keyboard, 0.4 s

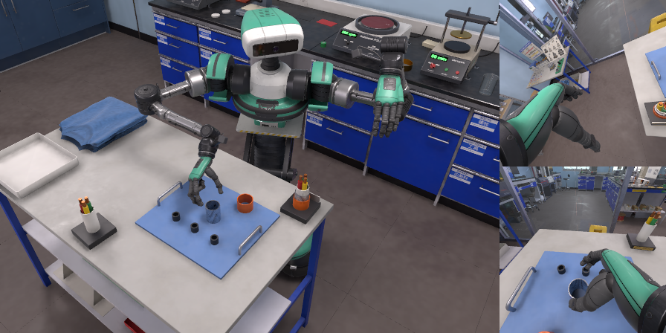R -138 994 1032, 37 82 -43, -76 0 -65, 73, tips 14 3 124, 24 91 126, 7 91 125, -10 40 66, -21 39 60. L 379 688 1035, 0 100 0, 19 0 98, 96, tips 15 12 123, 21 -106 124, 4 -106 125, -13 -107 122, -28 -104 102. Base. Camera 1932, 0 64 77, 100 0 0

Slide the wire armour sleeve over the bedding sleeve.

R> d6 f10 w1
